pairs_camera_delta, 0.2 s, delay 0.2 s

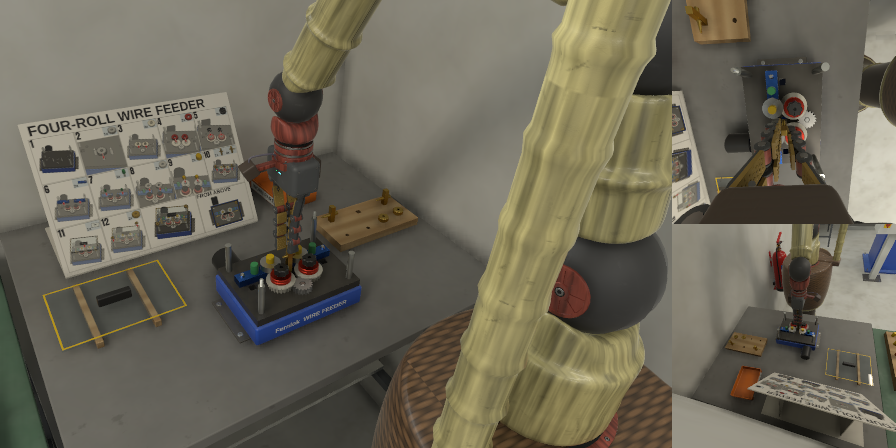R -84 30 974, -8 82 57, 56 51 -65, 9. Base. Camera 726, 8 -82 -57

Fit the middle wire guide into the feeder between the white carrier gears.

position x=+1 y=+2 z=+2 rotation rx=+0.1 ry=+0.0 rz=+0.1 grip=-9 | base forward=+0 left=+0 turn_left=+0.0
